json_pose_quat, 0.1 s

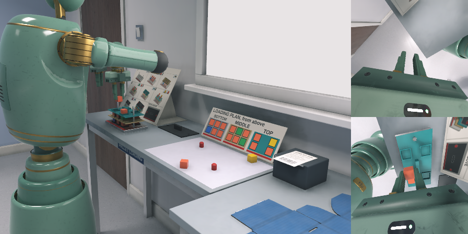R 355 43 145, 0 -2 -100, 100 6 -1, 24. L 402 401 156, 1 0 -100, -77 -64 -1, 20. Base. Camera -283 -1366 441, 55 80 -25, 83 -56 0
{"right": {"position": [0.355, 0.043, 0.145], "rotation": [0.005, 0.685, 0.728, -0.009], "gripper": 0.024}, "left": {"position": [0.402, 0.401, 0.156], "rotation": [0.001, -0.906, 0.422, -0.005], "gripper": 0.020}, "base": [0.000, 0.000, 0.000]}

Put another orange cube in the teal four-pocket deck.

{"right": {"position": [0.351, 0.074, 0.135], "rotation": [0.000, 0.698, 0.716, -0.003], "gripper": 0.016}}
